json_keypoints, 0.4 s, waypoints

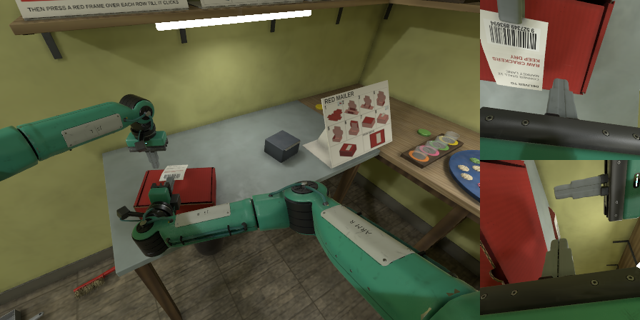R 637 173 148, 99 -3 -14, 14 1 99, 0. L 721 235 151, -1 0 -100, 2 100 0, 0. Base. Head -5 41. Camera 140 -5 657, 75 -7 -66, -9 -100 0
{"right": {"points": [518.4, 176.4, 164.7, 635.8, 172.9, 138.4, 638.6, 173.2, 158.2]}, "left": {"points": [722.1, 235.5, 271.2, 721.7, 245.2, 151.2, 721.2, 225.2, 151.2]}, "base": [0.0, 0.0, 0.000], "head": [-0.086, 0.712]}

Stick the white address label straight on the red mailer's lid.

{"right": {"points": [512.4, 175.9, 128.6, 629.9, 172.5, 102.3, 632.6, 172.7, 122.1]}, "left": {"points": [723.7, 181.8, 255.5, 723.1, 192.4, 135.6, 722.8, 172.4, 135.5]}, "base": [-0.1, 0.1, 0.000]}
